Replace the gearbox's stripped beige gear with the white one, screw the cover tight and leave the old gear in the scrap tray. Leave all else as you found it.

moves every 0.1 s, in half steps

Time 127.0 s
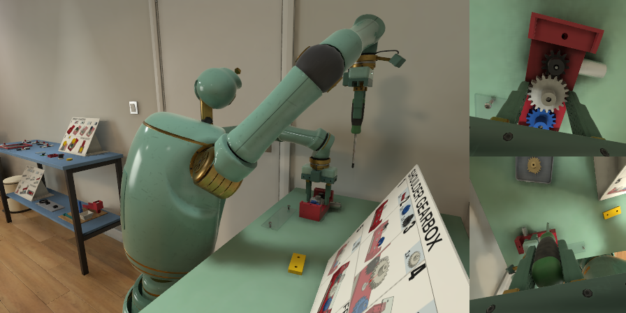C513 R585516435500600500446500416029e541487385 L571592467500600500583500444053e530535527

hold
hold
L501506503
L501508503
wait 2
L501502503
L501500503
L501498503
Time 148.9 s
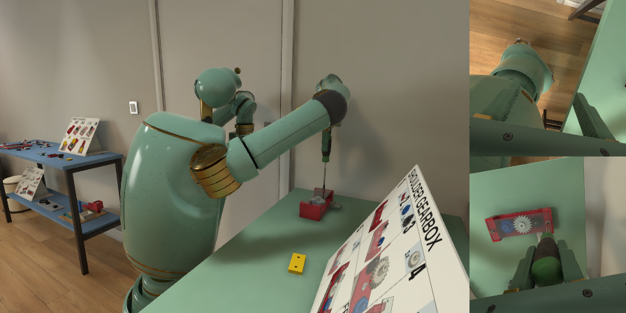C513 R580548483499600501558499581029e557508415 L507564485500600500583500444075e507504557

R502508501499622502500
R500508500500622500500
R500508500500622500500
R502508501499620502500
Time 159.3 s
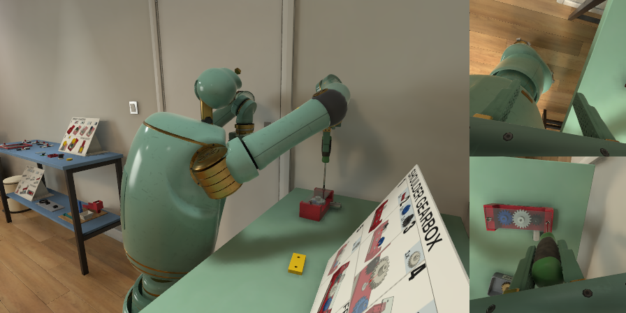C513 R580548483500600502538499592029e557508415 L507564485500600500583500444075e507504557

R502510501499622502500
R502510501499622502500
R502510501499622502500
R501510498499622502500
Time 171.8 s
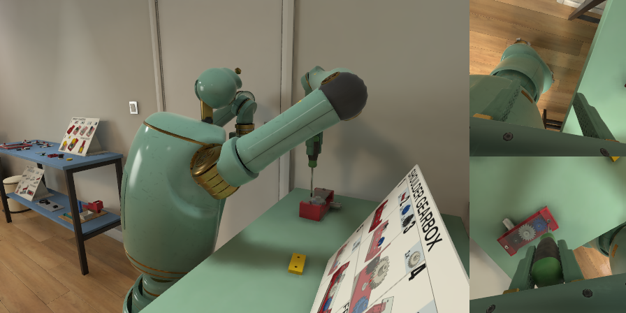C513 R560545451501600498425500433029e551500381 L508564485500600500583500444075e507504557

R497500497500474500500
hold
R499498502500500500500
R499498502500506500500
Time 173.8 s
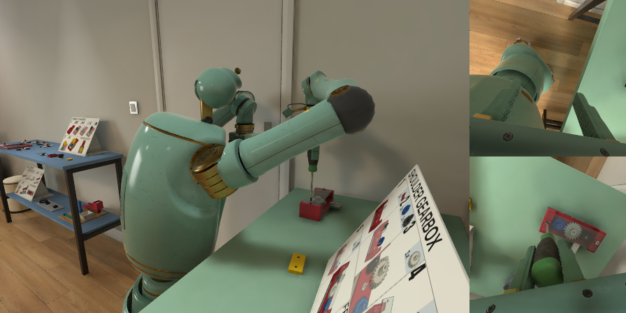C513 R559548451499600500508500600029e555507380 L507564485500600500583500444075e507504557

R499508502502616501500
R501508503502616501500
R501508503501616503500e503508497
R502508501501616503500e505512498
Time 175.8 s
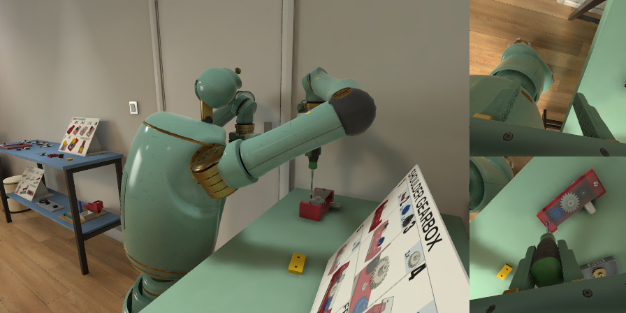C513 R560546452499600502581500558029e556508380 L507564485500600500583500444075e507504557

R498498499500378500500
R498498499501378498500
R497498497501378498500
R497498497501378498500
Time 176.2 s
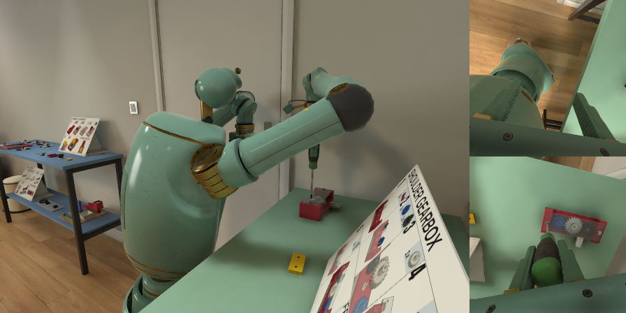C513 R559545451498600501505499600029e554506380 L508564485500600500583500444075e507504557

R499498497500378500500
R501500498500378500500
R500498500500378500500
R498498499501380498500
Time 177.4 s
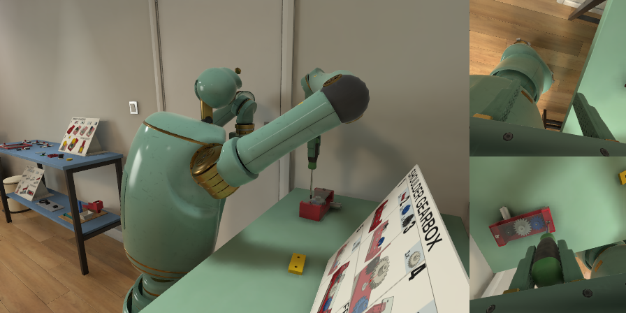C513 R560546451501600499446500416029e552502380 L508564485500600500583500444075e507504557

R500512500500446500500
R500520500500488500500
R498516499500544500500
R498508499500592500500
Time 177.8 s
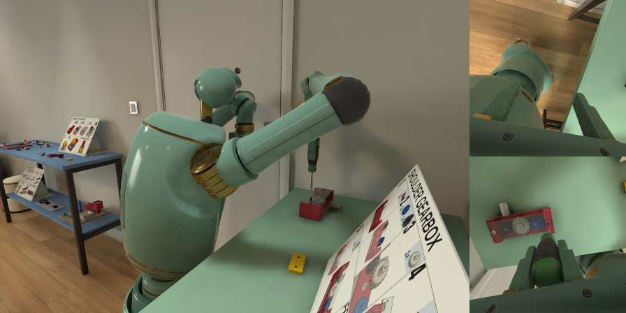C513 R560548451502600499440500420029e553503380 L507564485500600500583500444075e507504557

R498508499500616500500
R498508499502620501500
R498508499502620501500e503506499
R498508499502620501500
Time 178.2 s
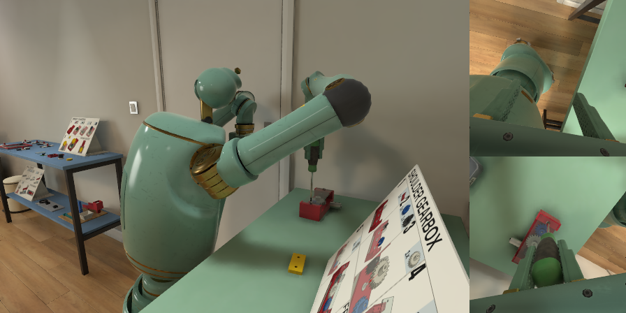C513 R560548451500600498400500493029e553504380 L507564485500600500583500444075e507504557

R497508501499620502500
R497508501501620503500
R497508501502620501500
R497508501502620501500
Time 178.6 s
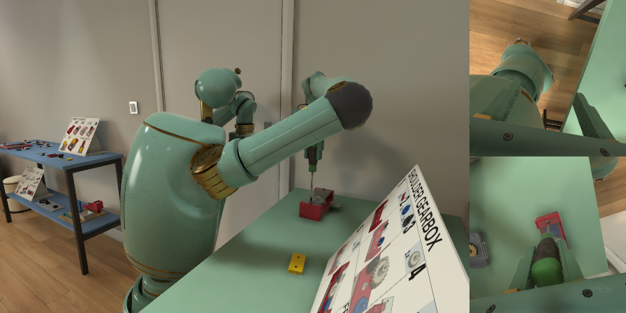C513 R559548451499600499430500572029e554505380 L507564485500600500583500444075e507504557

R497508503501620503500
R498508504501620503500
R499508502501620503500
R499508502502620501500
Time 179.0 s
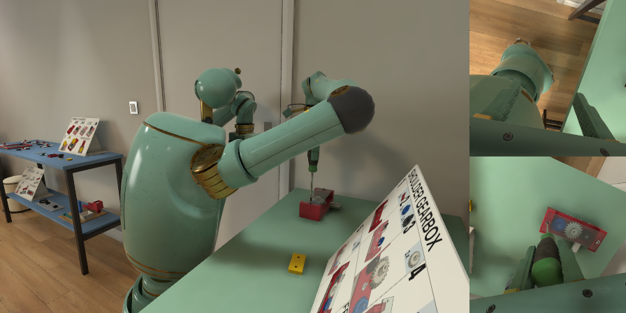C513 R559548451499600500510500599029e555507380 L507564485500600500583500444075e507504557

R499508502502620501500
R501508503502620501500
R501508503504622502500
R501508503504622502500
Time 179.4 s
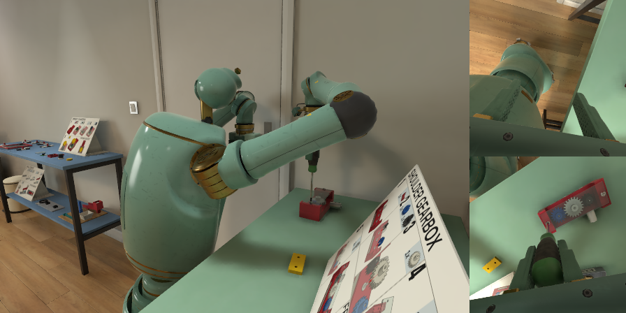C513 R559548452500600501583499556029e556510380 L507564485500600500583500444075e507504557

R502508501502620501500
R502508501502620501500
R502508501502620501500e504510500
R502508501502612501500e504510500
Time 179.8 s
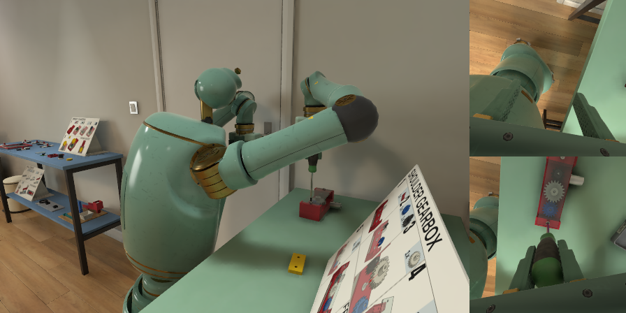C513 R560548452502600502597499474029e557512380 L507564485500600500583500444075e507504557

R502508501502572501500
R502508501502528501500
hold
R500508500502502501500
R499506502
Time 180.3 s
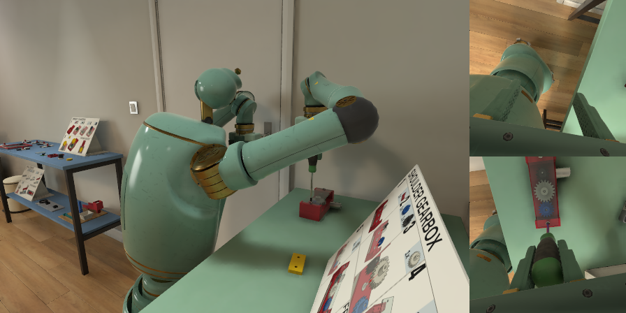C513 R560548452502600501589499454029e558512381 L507564485500600500583500444075e507504557

R499494502
R500484500502494501500
R500482500502452501500
R497488501500406500500
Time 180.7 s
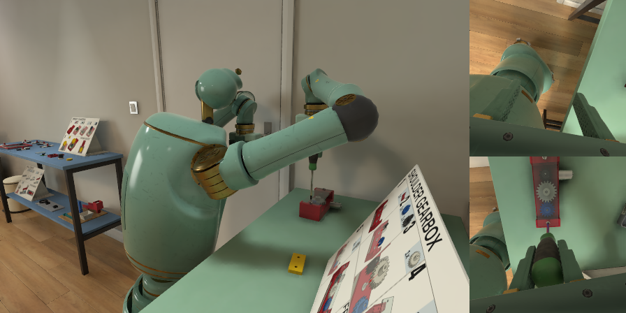C513 R560546452501600502594500467029e557511381 L508564485500600500583500444075e507504557

R496496500500382500500
R496498498501380498500
R496500498501378498500
R498498499501378498500
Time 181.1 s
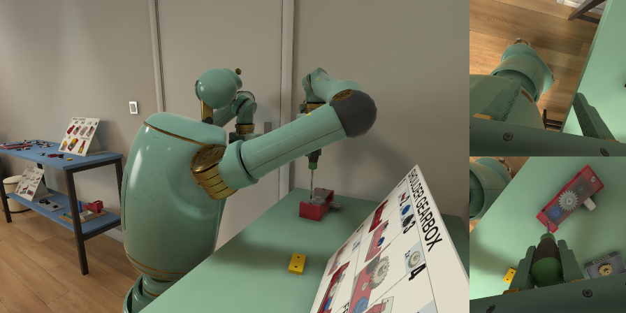C513 R560546452499600502586499551029e556509380 L508564485500600500583500444075e507504557

R498498499498378499500
R498498499501378498500
R498498499501378498500
R499498497501378498500
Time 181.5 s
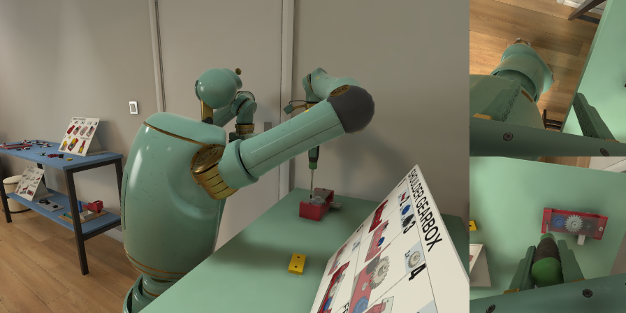C513 R559546452498600501514499599029e555506380 L508564485500600500583500444075e507504557

R499498497500380500500
R499500497500378500500
R499498497500378500500
R499498497501378498500
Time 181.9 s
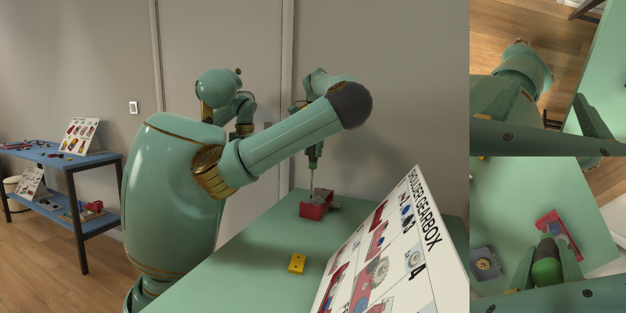C513 R559546451498600499432499573029e554505381 L508564485500600500583500444075e507504557

R500498500501378498500
R500500500500378500500
R500498500500378500500
R501498498500378500500
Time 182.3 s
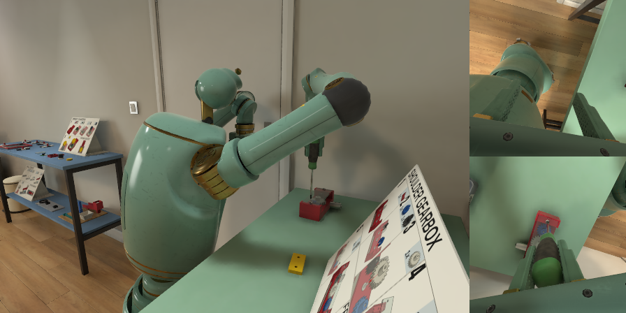C513 R560546451500600498400500492029e553503381 L508564485500600500583500444075e507504557

R500498500501378498500
R500500500501380498500
R500502500500392500500
R500504500500410500500
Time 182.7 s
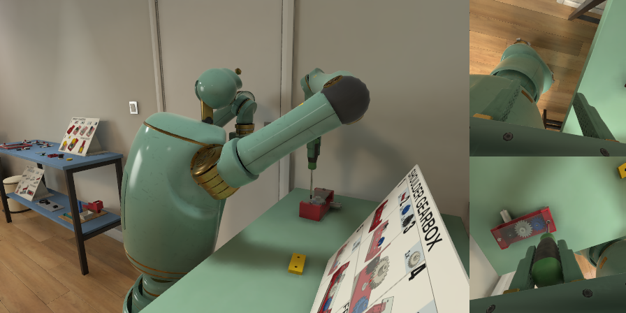C513 R560546451501600499441500420029e552502380 L508564485500600500583500444075e507504557

R499514502500446500500
R500520500500488500500
R498514499500546500500
R499514497499592502500
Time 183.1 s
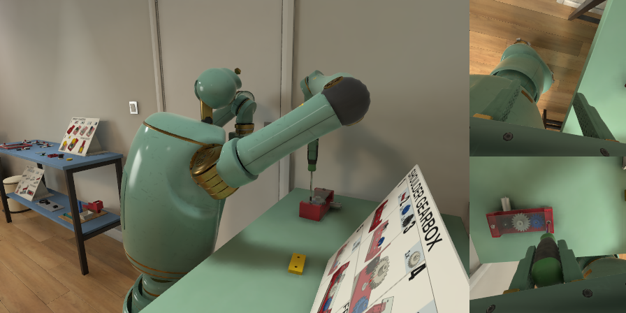C513 R560548451502600500450501414029e553503380 L507564485500600500583500444075e507504557

R501514498499616502500e505506504
R499514497499620502500e505506504
R496514498499622502500e506510500
R496514498499622502500
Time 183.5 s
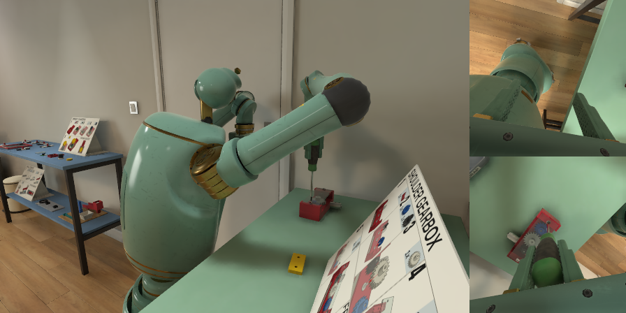C513 R560548451502600498402501481029e553503380 L507564485500600500583500444075e507504557

R498514499500622504500
R497514501500622504500
R497514501501622503500
R497514501501622503500
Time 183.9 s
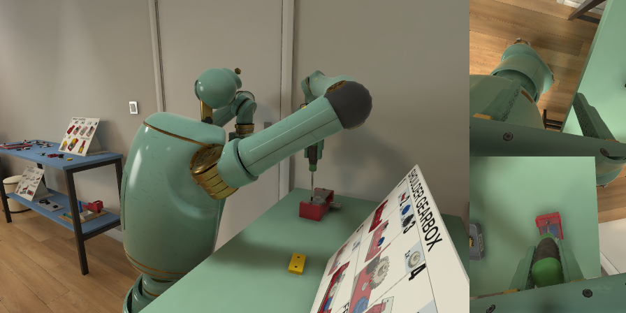C513 R560548451500600498423501563029e554505380 L507564485500600500583500444075e507504557

R497514501501622503500
R499514502503622503500
R498514504503620503500
R498514504503622503500
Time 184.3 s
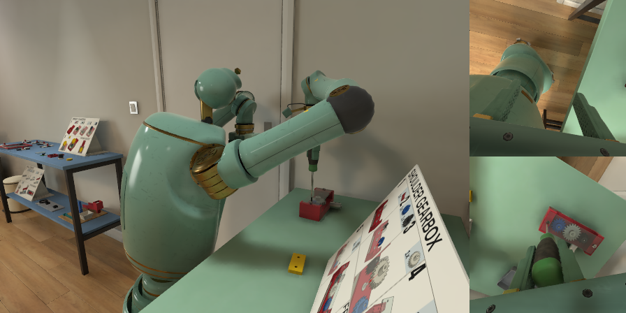C513 R559548451499600500499500600029e555507380 L507564485500600500583500444075e507504557

R501514503503622503500
R501514503503622503500
R501514503501622503500
R501514503502620501500
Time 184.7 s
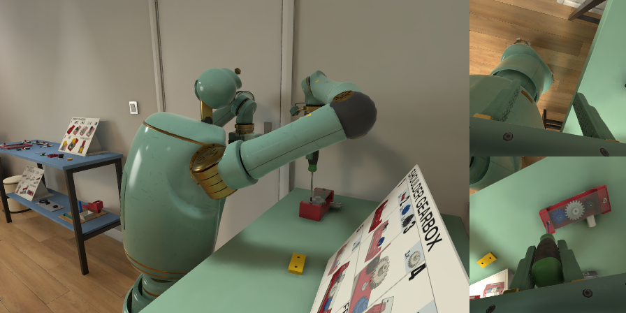C513 R559548452499600501576500565029e557510380 L507564485500600500583500444075e507504557

R502514501502622501500e507516499
R504514500502622501500e507516499
R504514500501622503500e507516499
R503514499499614502500e509518504
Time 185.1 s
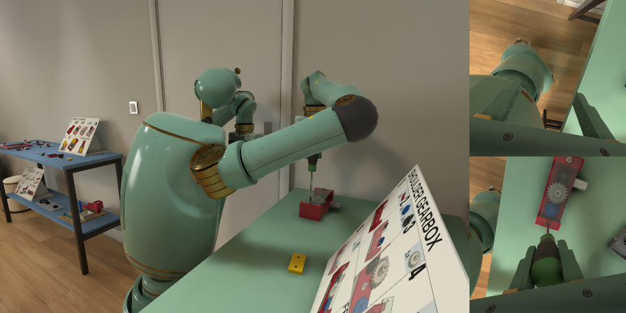C513 R560548452501600502599499483029e557512380 L507564485500600500583500444075e507504557

R502514501499572502500e507516499
R500514500500528500500
hold
hold
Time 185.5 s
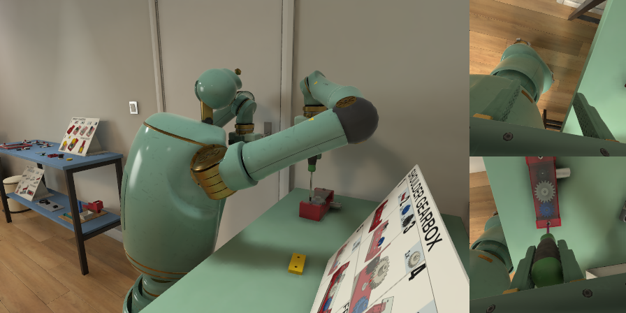C513 R560548452502600502588499453029e558512381 L507564485500600500583500444075e507504557

R503498499
R503482499499494502500
R500480500500454500500
R496488500500410500500
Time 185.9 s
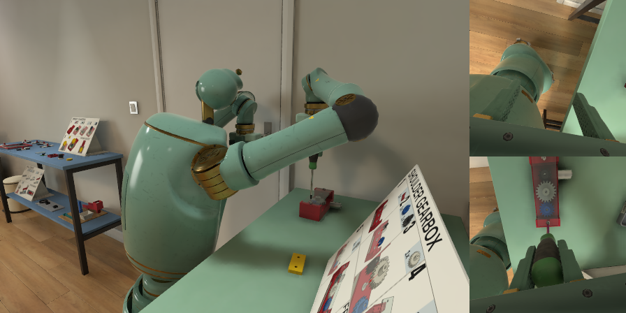C513 R560546452501600502594500465029e557511381 L508564485500600500583500444075e507504557

R496498498500388500500
R498498499500384500500
R498498499501384498500
R496498498501384498500
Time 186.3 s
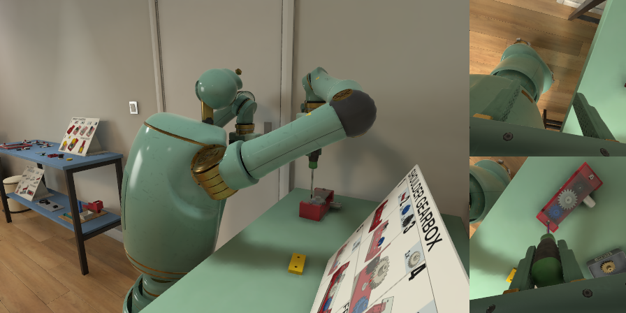C513 R560545452499600502588500547029e556508381 L508564485500600500583500444075e507504557

R496500498500384500500
R498500499500384500500
R498498499501384498500
R499498497501384498500
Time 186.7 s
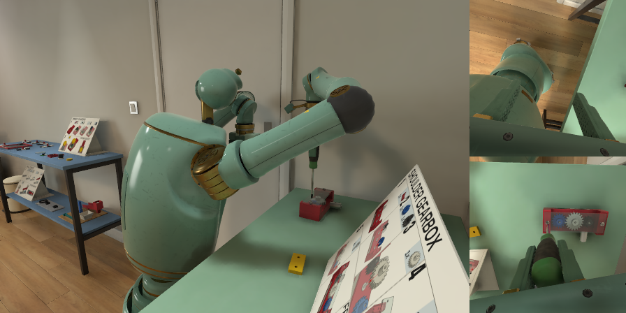C513 R559545452498600501523499597029e555507380 L508564485500600500583500444075e507504557

R499498497500384500500
R499498497500384500500
R499500497500384500500
R499500497501384498500
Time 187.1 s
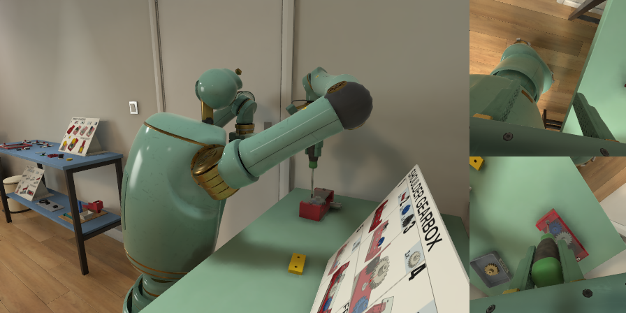C513 R559545451498600499442500581029e554505381 L508564485500600500583500444075e507504557

R500498500501384498500
R500498500500382500500
R500498500500384500500
R500498500500384500500
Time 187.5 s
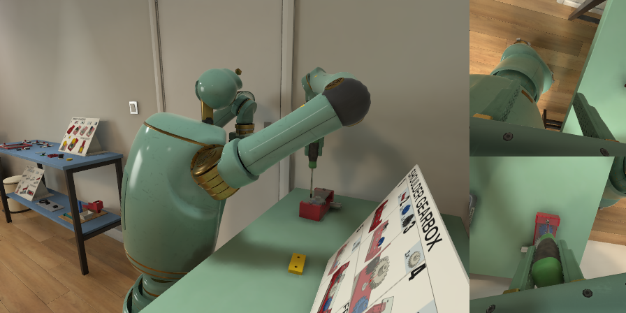C513 R560545451500600498400500509029e553503381 L508564485500600500583500444075e507504557

R501498498500382500500
R500500500500382500500
R502500501500384500500
R502498501501392498500
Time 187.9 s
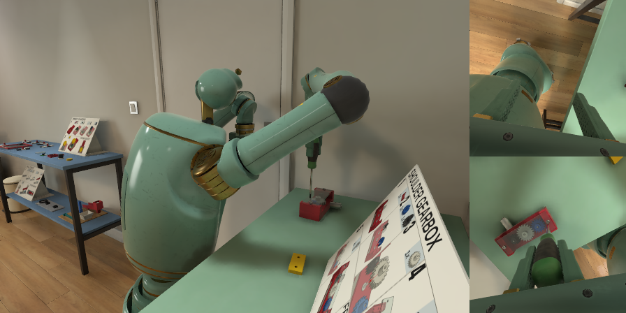C513 R560546451501600498428499430029e552502381 L508564485500600500583500444075e507504557

R500498500501432498500
R498498499500474500500
hold
hold
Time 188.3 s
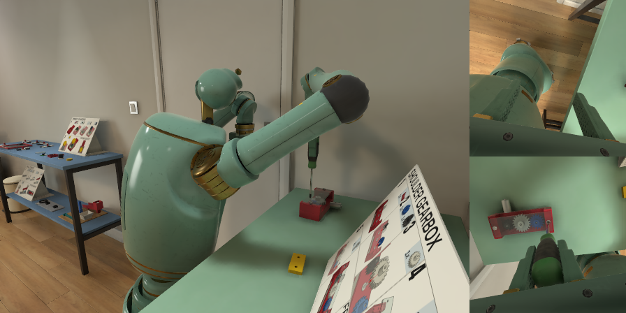C513 R560545451502600499453500412029e552502380 L508564485500600500583500444075e507504557

R498506499
R499514497
R499520497
R498518499500508500500
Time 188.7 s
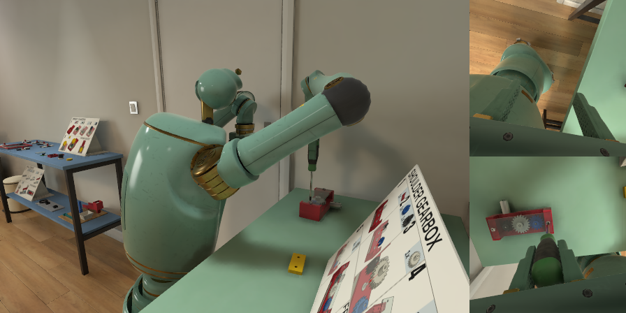C513 R560548451502600499453500412029e552503380 L508564485500600500583500444075e507504557

R498512499500548500500
R498512499499590502500e504504502
R499512497501612503500
R496512498501618503500
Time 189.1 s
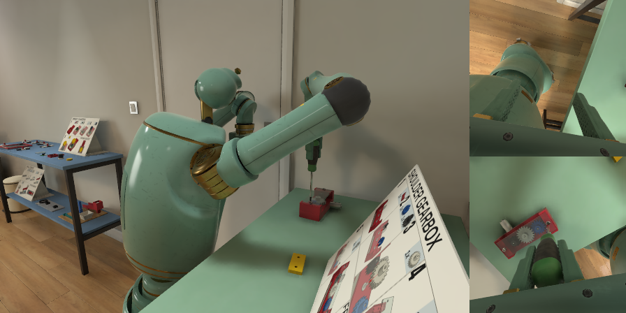C513 R560548451501600498414500449029e553503380 L507564485500600500583500444075e507504557

R498512499499618502500
R498512499499618502500
R498512499501618503500
R498512499501618503500
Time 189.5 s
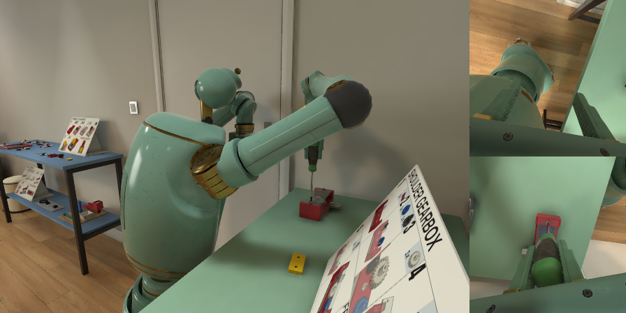C513 R559548451500600499405500532029e554505380 L507564485500600500583500444075e507504557

R497512501501618503500
R497512501499618502500
R497514501501618503500
R499514502501618503500
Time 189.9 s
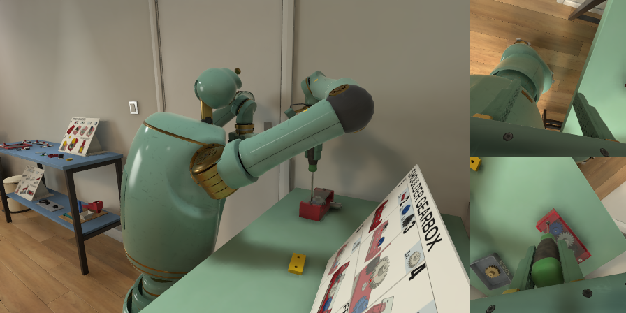C513 R559548451499600500462500593029e555507380 L507564485500600500583500444075e507504557

R501514503501618503500
R501514503501618503500
R501514503501618503500e506514496
R501514503501618503500
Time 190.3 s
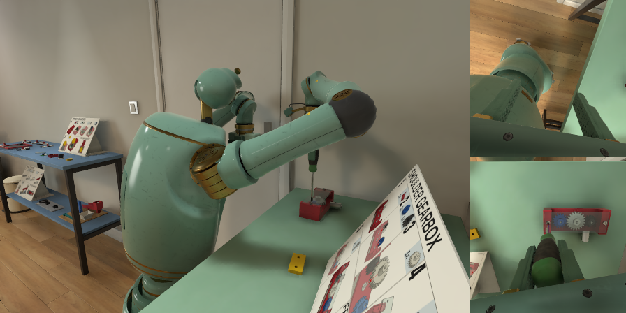C513 R559548451499600501545499589029e556509380 L507564485500600500583500444075e507504557

R501514503501618503500
R502514501501618503500
R502514501501618503500
R502514501501618503500
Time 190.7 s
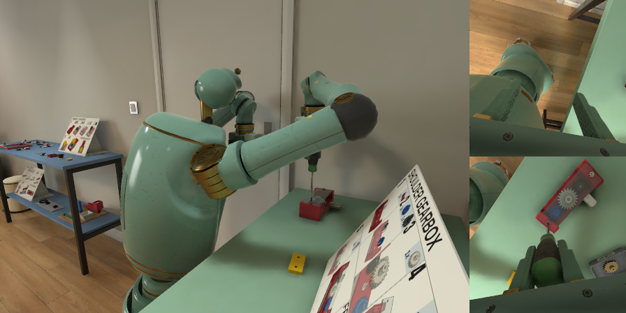C513 R559548452501600502597499524029e557511380 L507564485500600500583500444075e507504557

R502514501499618502500
R503514499501610503500
R501514498501572503500
hold
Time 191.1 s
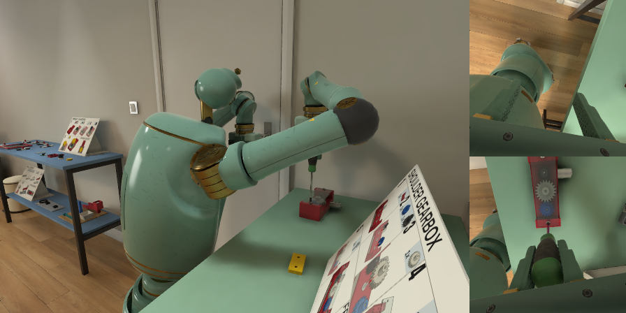C513 R560548452502600502589499454029e558513381 L507564485500600500583500444075e507504557

R500514500
hold
R500510500
R500496500
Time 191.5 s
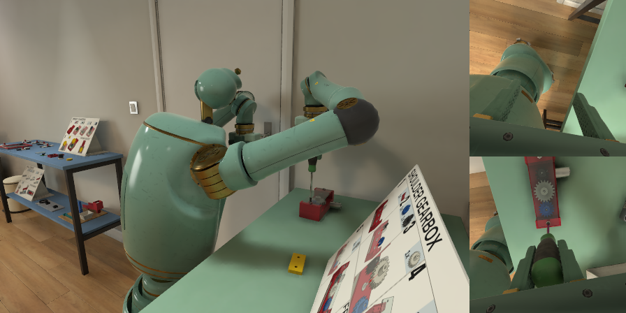C513 R560548452501600502588500452029e558513381 L507564485500600500583500444075e507504557

R500482500500494500500
R498480499500454500500
R496488500500410500500
R496496500501388498500
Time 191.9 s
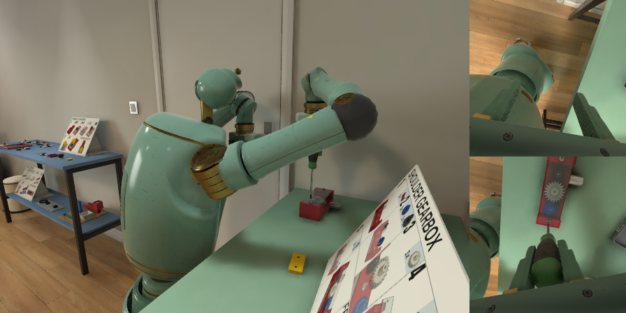C513 R560546452500600502600500494029e557511381 L507564485500600500583500444075e506504557

R498500499501384498500
R498498499501384498500
R496498498500384500500
R496498498500382500500
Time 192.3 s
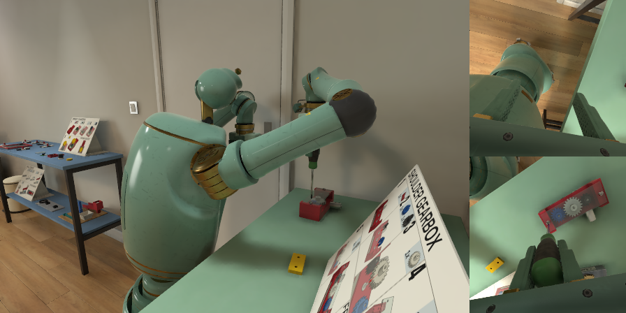C513 R559546451499600502570500571029e556509380 L507564485500600500583500444075e507504557

R498498499501382498500
R499500497501384498500
R499500497501384498500
R499498497500384500500
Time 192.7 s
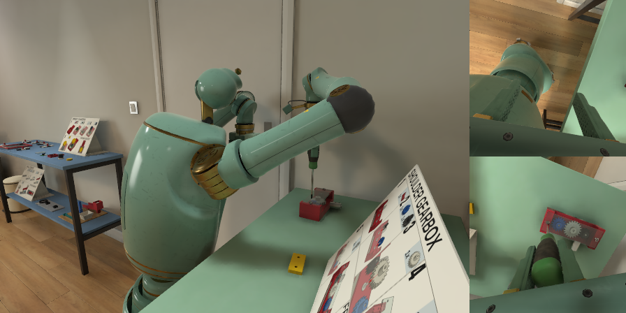C513 R559546451498600501491499600029e555507380 L508564485500600500583500444075e507504557

R499498497500384500500
R499498497501384498500
R499498497501382498500
R501498498501384498500
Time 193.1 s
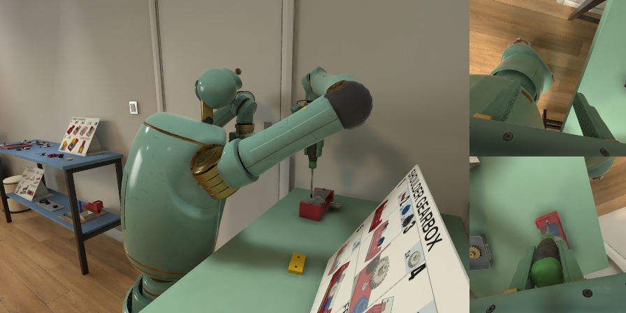C513 R559545451499600499419500559029e554505380 L508564485500600500583500444075e507504557

R500500500500384500500
R500500500500384500500
R502498501501384498500
R500498500501382498500
